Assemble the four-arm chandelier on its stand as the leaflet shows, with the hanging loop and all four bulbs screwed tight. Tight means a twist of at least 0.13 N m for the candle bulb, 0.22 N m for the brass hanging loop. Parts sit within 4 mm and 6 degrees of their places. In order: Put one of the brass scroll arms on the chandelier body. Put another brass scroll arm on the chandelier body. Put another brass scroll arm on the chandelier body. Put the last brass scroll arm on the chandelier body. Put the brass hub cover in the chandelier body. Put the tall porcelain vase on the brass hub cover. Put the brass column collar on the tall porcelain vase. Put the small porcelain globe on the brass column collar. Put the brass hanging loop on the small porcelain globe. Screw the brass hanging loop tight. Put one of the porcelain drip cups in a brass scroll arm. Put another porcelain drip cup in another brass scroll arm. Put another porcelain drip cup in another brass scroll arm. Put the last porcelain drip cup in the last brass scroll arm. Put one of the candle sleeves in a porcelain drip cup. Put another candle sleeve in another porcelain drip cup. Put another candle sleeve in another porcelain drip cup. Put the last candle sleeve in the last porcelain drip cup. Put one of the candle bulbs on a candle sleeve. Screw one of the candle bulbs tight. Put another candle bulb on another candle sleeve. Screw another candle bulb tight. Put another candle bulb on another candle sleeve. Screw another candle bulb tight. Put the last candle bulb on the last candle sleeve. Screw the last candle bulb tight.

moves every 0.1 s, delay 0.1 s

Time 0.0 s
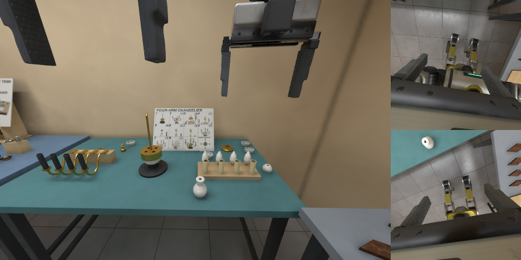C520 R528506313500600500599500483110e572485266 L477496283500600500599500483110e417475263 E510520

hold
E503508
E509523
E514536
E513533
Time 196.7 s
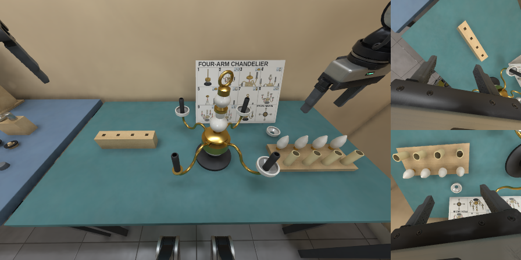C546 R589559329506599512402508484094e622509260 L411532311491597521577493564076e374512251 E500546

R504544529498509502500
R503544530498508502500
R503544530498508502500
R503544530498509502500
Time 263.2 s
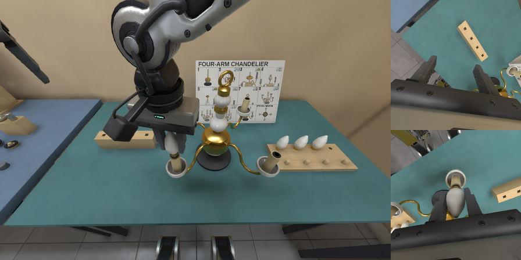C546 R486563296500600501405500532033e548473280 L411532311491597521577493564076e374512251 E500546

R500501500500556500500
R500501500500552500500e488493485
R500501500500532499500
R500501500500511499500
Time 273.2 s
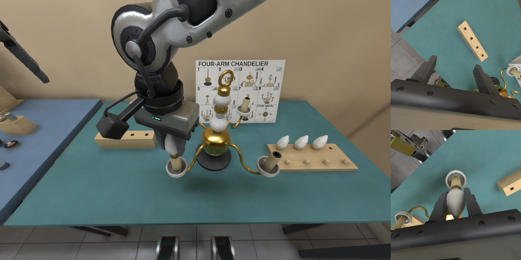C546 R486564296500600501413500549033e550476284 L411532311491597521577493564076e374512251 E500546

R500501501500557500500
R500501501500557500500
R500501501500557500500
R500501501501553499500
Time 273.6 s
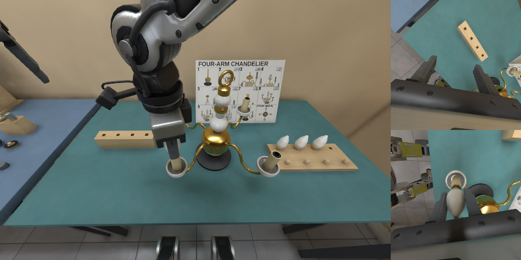C546 R486564296500600500482500598033e543470275 L411532311491597521577493564076e374512251 E500546

R500501500501533499500
R500501500500511500500
hold
hold
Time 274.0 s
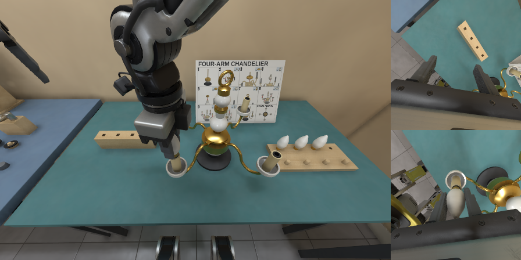C546 R486564296501600500522500598033e538467269 L411532311491597521577493564076e374512251 E500546

R500501500500495500514
R500501500500487500512
R500501500500469500500
R500500500500452500500
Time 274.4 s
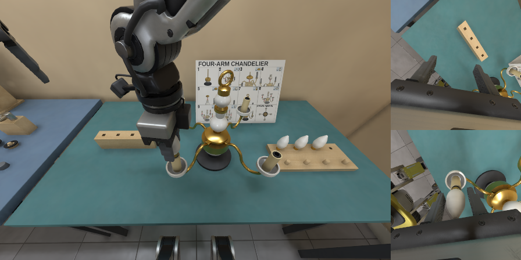C546 R486564296501600500507500600045e539468270 L411532311492597521577493564076e374512251 E500546

R501500500500445500500
R500500500500444500500
R500500500500444500500
R500500500500444500500
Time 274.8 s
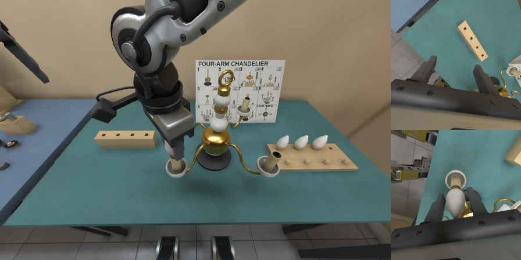C546 R486564296501600501431500572045e545472279 L411532311492597521577493564076e374512251 E500546

R500500500500444500500
R500500500500444500500
R501500500500443500500
R501500500500443500500e509516514
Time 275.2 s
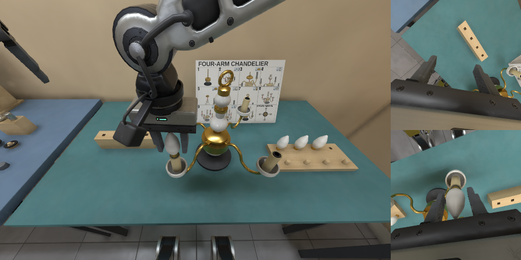C546 R486564296500600501400500495045e552480288 L411532311492597521577493564076e374512251 E500546

R500500500500444500500
R500500500500444500500
R500501500500444500500
R500501500500444500500
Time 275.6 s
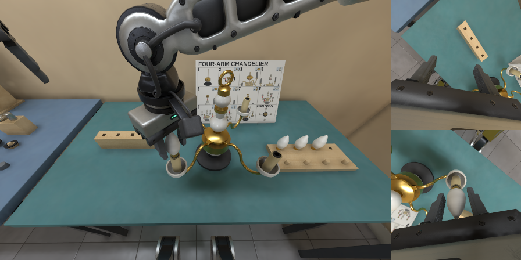C546 R487564296500600500439500420045e556487294 L411532311492597521577493564076e374512251 E500546

R500500500500444500500e504515509
R500500500500443500500
R500500500500443500500
R500500500500444500500
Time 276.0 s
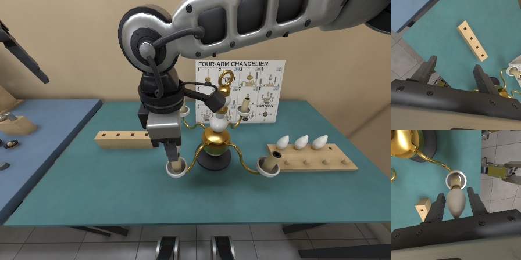C546 R486564296499600500521500402045e558495299 L411532311492597521577493564076e374512251 E500546

R500500500500444500500e500513506
R500500500500444500500
R500500500500444500500
R500501500500443499500
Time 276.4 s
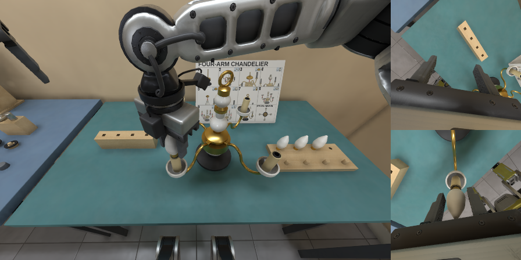C546 R487564296500600500588500452045e558502302 L411532311492597521577493564076e374512251 E500546

R499501500500443499500
R499500500500444500500e498510503
R500500500500444500500
R501500500500447500500
